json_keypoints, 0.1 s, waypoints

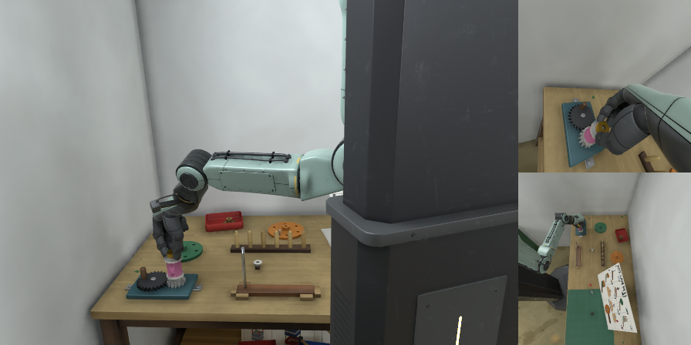R 376 336 870, 0 0 -100, 91 42 0, 18, tips 19 38 148, 32 74 150, 8 76 149, -14 52 67. Base. Camera -502 328 1321, 93 -24 -29, -26 -96 -5
{"arm": {"points": [376.6, 335.8, 989.6, 359.1, 328.4, 869.6, 393.6, 344.5, 869.6], "thumb": [18.7, 37.8, 148.1], "index": [31.8, 73.9, 149.6], "middle": [8.1, 75.9, 149.3], "ring": [-14.2, 51.5, 67.1]}, "base": [0.0, 0.0, 0.000]}

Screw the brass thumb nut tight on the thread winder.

{"arm": {"points": [375.9, 337.5, 989.6, 365.1, 335.8, 869.5, 387.8, 338.4, 869.6], "thumb": [23.7, 62.8, 140.0], "index": [29.0, 61.1, 145.7], "middle": [7.9, 64.6, 145.0], "ring": [-14.2, 51.6, 67.0]}, "base": [0.1, 0.0, 0.001]}
